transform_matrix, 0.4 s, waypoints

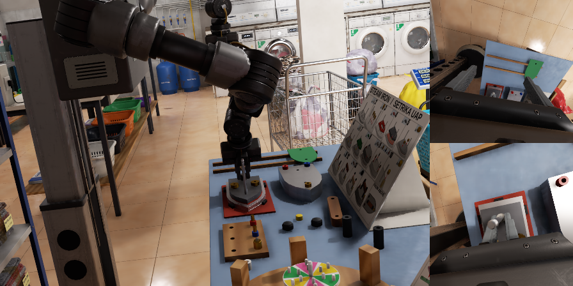R 373 80 57, 1 43 -90, 100 -1 0, 16. L 361 401 328, -1 0 -100, 100 0 -1, 103. Base. Camera 329 -1345 582, -2 96 -28, 99 -2 -12
right matrix: 0.005 1.000 0.006 0.373 0.904 -0.007 0.427 0.080 0.427 0.003 -0.904 0.057; gripper: 0.016
left matrix: -0.001 1.000 -0.006 0.361 1.000 0.001 0.003 0.401 0.003 -0.006 -1.000 0.328; gripper: 0.103
base: 0.000 0.000 0.000

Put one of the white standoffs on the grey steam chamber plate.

right matrix: 0.005 1.000 0.007 0.373 0.903 -0.008 0.430 0.080 0.430 0.004 -0.903 0.054; gripper: 0.006
